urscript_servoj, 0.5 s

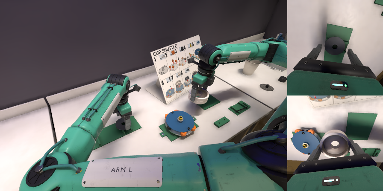R joints 78 26 -81 113 -99 97 71, 483 -40 981, 0 0 -100, 26 -97 0, 93. L joints 63 58 -70 104 76 -90 -44, 562 335 910, -1 0 -100, -100 -5 1, 90. Torso joints 664. Base. Camera 80 485 1471, 68 -36 -64, -47 -88 0
servoj([1.3561, 0.4487, -1.4217, 1.9693, -1.7346, 1.6960, 1.2377]) # right
rq_move(39) # right
servoj([1.0959, 1.0043, -1.2216, 1.8150, 1.3185, -1.5723, -0.7594]) # left
rq_move(48) # left
set_torso([0.664])
set_base([0.000, 0.000, 0.0000])

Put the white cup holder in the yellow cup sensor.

servoj([1.3666, 0.2282, -1.4341, 1.9024, -1.7373, 1.7184, 1.3895]) # right
rq_move(63) # right
